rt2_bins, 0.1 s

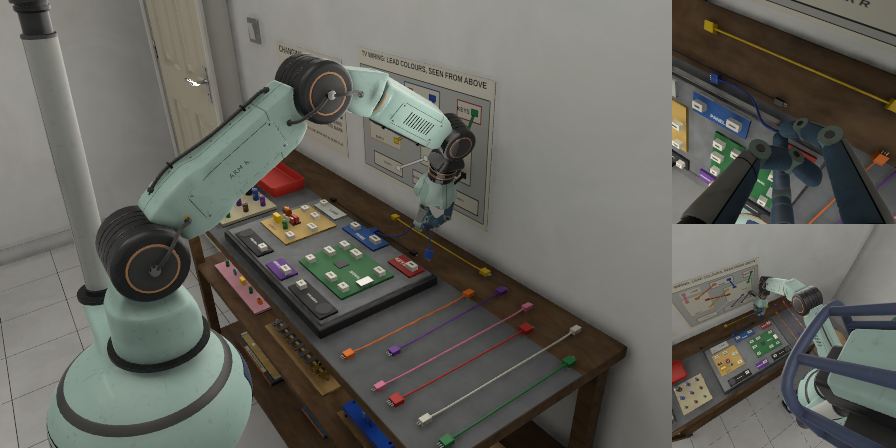R 622 77 98, -1 31 -95, -17 -94 -30, 12, tips 0 28 102, 7 -1 142, -7 -1 142. Base. Camera -118 -802 758, 43 76 -49, 84 -53 -8

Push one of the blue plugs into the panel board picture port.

0 128 136 141 131 125 128 237 128 128 128 128 128 128 128 128 128 128 128 128
